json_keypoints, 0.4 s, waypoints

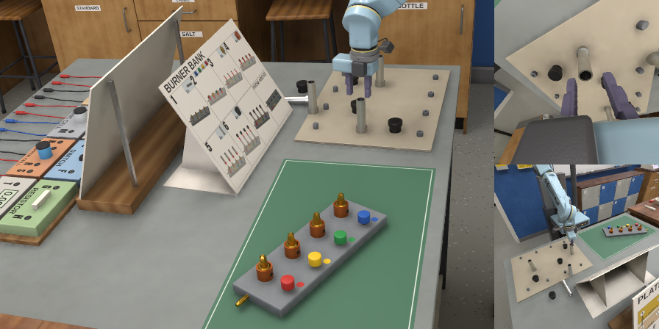R 510 -180 121, 0 0 -100, 97 -26 0, 36. Base. Camera 261 1320 860, 31 -80 -52, -95 -30 -11
{"arm": {"points": [510.1, -180.1, 241.1, 482.8, -172.8, 121.1, 537.0, -187.5, 121.0]}, "base": [0.0, 0.0, 0.000]}

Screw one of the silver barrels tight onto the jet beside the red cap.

{"arm": {"points": [511.7, -181.1, 186.2, 484.5, -173.8, 66.2, 538.6, -188.4, 66.1]}}
